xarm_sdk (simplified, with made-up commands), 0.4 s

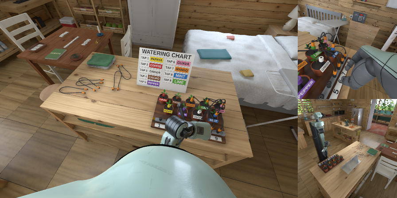R 436 -171 951, 41 -6 -91, 4 -100 8, 10, tips 19 35 148, 21 76 150, 8 52 90, -13 48 80. Base. Camera 102 18 1575, 59 15 -79, 25 -97 0
arm.set_servo_cartesian([435.6, -171.0, 950.6, 174.9, -23.8, 4.4])
arm.set_gripper_position(74)
arm.move_thumb(19.4, 35.2, 148.1)
arm.move_index(20.8, 76.4, 149.9)
arm.move_middle(8.2, 52.2, 89.7)
arm.move_ring(-13.5, 48.2, 79.7)
base.move(0.0, 0.0, 0.0)

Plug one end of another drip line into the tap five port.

arm.set_servo_cartesian([435.9, -171.0, 950.6, 174.9, -23.7, 4.4])
arm.set_gripper_position(76)
arm.move_thumb(19.4, 34.7, 148.0)
arm.move_index(20.7, 76.2, 149.8)
arm.move_middle(8.1, 52.2, 89.3)
arm.move_ring(-13.5, 48.0, 79.1)
base.move(0.0, 0.0, 0.5)
